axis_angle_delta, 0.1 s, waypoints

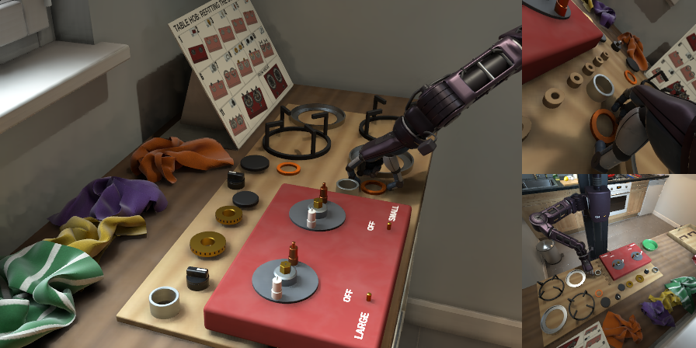R 500 -191 15, 0 0 -100, 98 19 0, 33, tips 13 7 93, 13 70 93, 5 37 63, -8 34 55, -18 33 50. Base. Camera 201 756 586, 44 -76 -49, -87 -50 0

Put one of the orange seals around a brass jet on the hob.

position: 0.0 0.0 -0.3; rotation: -0.18 -0.28 0.94 0.4; gripper: 2.5; thumb: 0.0 0.6 -0.3; index: 0.1 -0.6 -0.2; middle: 0.0 0.0 -0.1; ring: 0.0 0.0 0.0; little: 0.0 0.0 0.0
base: 0.0 0.1 0.0
